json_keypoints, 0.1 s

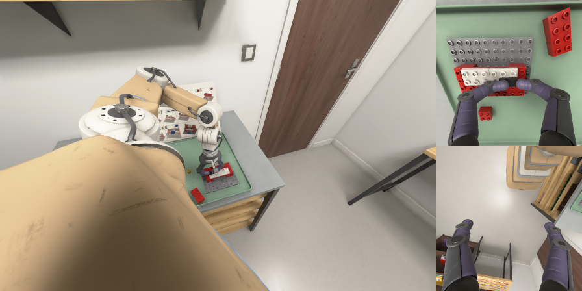R 281 -200 420, 0 0 -100, 0 100 0, 126, tips 0 -74 146, 0 74 147. L 233 402 45, 0 -1 -100, -97 24 0, 11, tips 0 19 130, 0 -8 128. Base. Head 58 46. Camera 58 70 614, 37 59 -72, 84 -54 0
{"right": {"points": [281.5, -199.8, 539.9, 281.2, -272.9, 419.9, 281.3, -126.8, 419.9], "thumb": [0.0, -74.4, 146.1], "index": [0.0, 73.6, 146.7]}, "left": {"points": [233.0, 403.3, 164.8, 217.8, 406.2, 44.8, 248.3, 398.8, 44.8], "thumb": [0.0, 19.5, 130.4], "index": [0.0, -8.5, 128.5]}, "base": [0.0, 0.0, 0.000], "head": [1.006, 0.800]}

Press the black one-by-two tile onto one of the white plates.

{"right": {"points": [282.5, -199.6, 539.6, 282.2, -272.6, 419.6, 282.2, -126.5, 419.6]}, "left": {"points": [234.3, 403.0, 161.1, 224.9, 404.3, 41.0, 244.3, 399.6, 41.1], "thumb": [0.0, 4.5, 120.4], "index": [0.0, 9.5, 115.5]}, "base": [0.2, -0.1, 0.000]}
